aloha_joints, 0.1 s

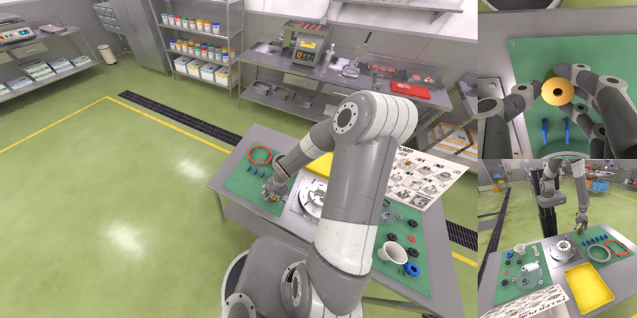R joints -10 40 15 128 -40 19 -28, 428 168 64, 0 0 -100, 18 98 0, 42, tips 0 -33 175, 30 4 177, 0 32 178, -30 14 177. Torso joints 905. Base. Camera 8 188 910, 55 25 -80, 41 -91 0
[-0.183, 0.691, 0.264, 2.228, -0.704, 0.335, -0.486, 0.27, 0.000, -0.033, 0.175, 0.030, 0.004, 0.177, 0.000, 0.032, 0.178, -0.030, 0.014, 0.177, 0.905, 0.000, 0.000, 0.000]

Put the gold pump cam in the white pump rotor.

[-0.142, 0.649, 0.311, 2.235, -0.689, 0.388, -0.529, 0.18, 0.000, -0.016, 0.170, 0.030, 0.002, 0.176, 0.000, 0.020, 0.175, -0.030, 0.005, 0.174, 0.905, 0.000, 0.000, -0.001]
